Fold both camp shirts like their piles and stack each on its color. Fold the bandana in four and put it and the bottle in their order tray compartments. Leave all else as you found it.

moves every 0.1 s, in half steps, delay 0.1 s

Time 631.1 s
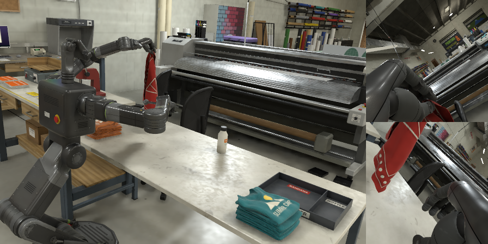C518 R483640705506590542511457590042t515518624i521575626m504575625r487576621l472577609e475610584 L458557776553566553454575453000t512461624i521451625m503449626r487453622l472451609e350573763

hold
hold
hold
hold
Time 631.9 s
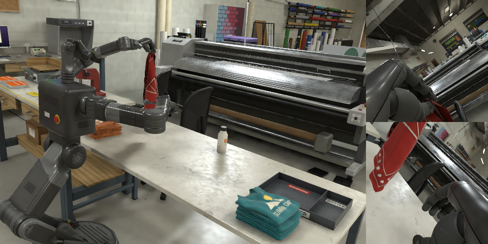C518 R483640705506590542511457590042t515518624i521575626m504575625r487576621l472577609e475610584 L458557776553566553454575453000t512461624i521451625m503449626r487453622l472451609e350573763

hold
hold
hold
hold
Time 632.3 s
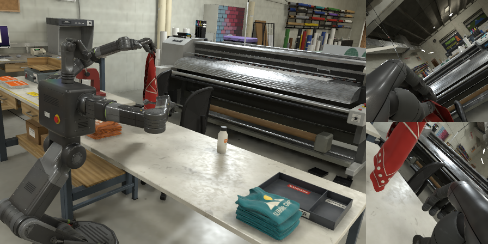C518 R483640705506590542511457590042t515518624i521575626m504575625r487576621l472577609e475610584 L458557776553566553454575453000t512461624i521451625m503449626r487453622l472451609e350573763

hold
hold
hold
hold
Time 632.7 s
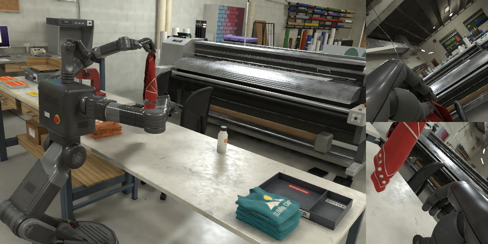C518 R483640705506590542511457590042t515518624i521575626m504575625r487576621l472577609e475610584 L458557776553566553454575453000t512461624i521451625m503449626r487453622l472451609e350573763

hold
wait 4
R497498503500502503500t500498500i500502500m500502500r500502500l500502500 L496496501500496500500
R495498504501504507500m500503500l500503500 L496496501500494500500
R494498508503506513500t500498500i500502500 L496496498500490500500
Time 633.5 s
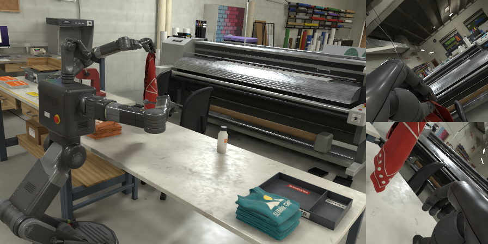C518 R483640705505590542512457590044t515517624i521576626m504576625r487577621l472578609e476610585 L457557776553566554455575452000t512461624i521451625m503449626r487453622l472451609e350572762

R494496508506508516500 L496496498500488500500
R494496511506510519500 L496496498500486500500
R495496510507510520500 L494496500500484500500
R494496511507510523500 L494498500500482500500
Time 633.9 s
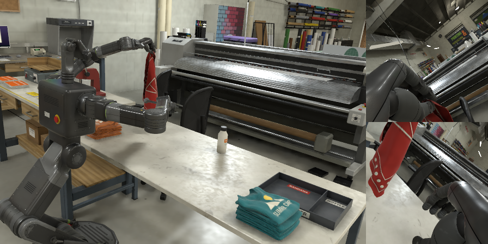C518 R482640707497589545522457587046t515516624i521577626m504578625r487578621l472580609e476610586 L457557776548566558459575449000t512461624i521451625m503449626r487453622l472451609e353571760

R494496511508510522500 L494498500500482500500
R494498511507510520500 L494498500500484500500
R494498511506510522500 L493496501502484499500
R492496512507510523500 L494496500502484499500
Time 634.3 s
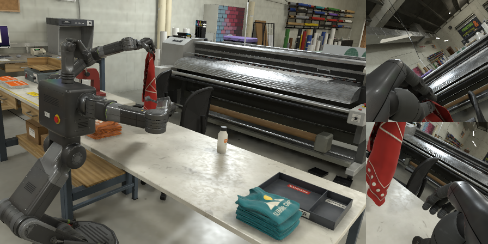C518 R482640709487586550534456583046t515516624i521577626m504578625r487578621l472580609e476611587 L457557777541566563465575444000t512461624i521451625m503449626r487453622l472451609e357569757

R492496512507510523500 L494498500500484500500e518486479
R494498511507510520500 L494498500500484500500
R494498511507512520500 L493498501500482500500
R492498509507512520500 L493498501500482500500
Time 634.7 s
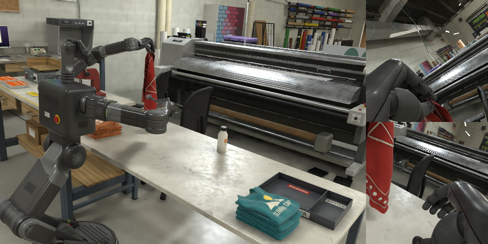C518 R481640711478581555546459579046t515516624i521577626m504578625r487578621l472580609e477612588 L456557777535566567471575441000t512461624i521451625m503449626r487453622l472451609e360567753

R491498511507510523500 L494496502500482500500
R494498511507510523500 L494496502500484500500
R492496512507510523500 L493496501500484500500
R492498512507510520500 L494498500500484500500
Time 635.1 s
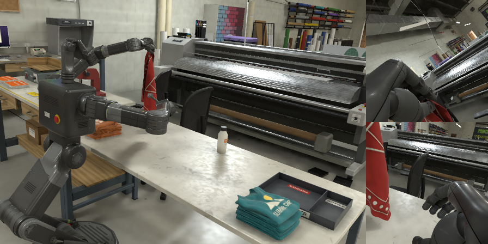C518 R480640714471574560557463573046t515516624i521577626m504578625r487578621l472580609e477613589 L455556778527566570478575438000t512461624i521451625m503449626r487453622l472451609e364567750

R491498511507510520500 L494496500500484500500
R492498509507510520500 L496498501500484500500
R492496509506512522500 L493498501500484500500
R491496511507512523500 L494500500500484500500
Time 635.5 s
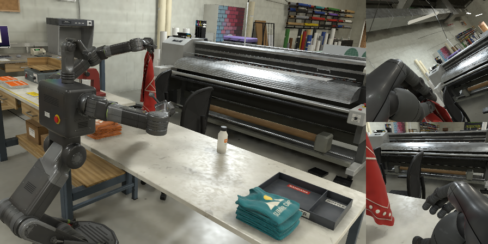C518 R478640716465567565567469568046t515516624i521577626m504578625r487578621l472580609e478615590 L454556778519566573484575436000t512461624i521451625m503449626r487453622l472451609e368566746

R491498511507510523500 L493498501500482500500
R489500512508510522500 L493498501502482499500
R491498514507510520500e502508509 L494496500502484499500
R489498512506510522500 L496498501500484500500
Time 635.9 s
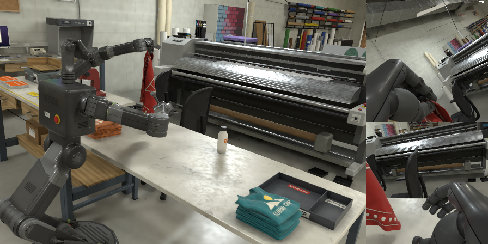C518 R477640718460558571576477561046t515516624i521577626m504578625r487578621l472580609e478617591 L453556778511566575492575435000t512461624i521451625m503449626r487453622l472451609e372566741

R491496511506510522500 L497498503500484500500
R492500509506510522500 L495500504500484500500
R492500512507510520500 L494498502500484500500
R492498512508510522500 L493496501500484500500
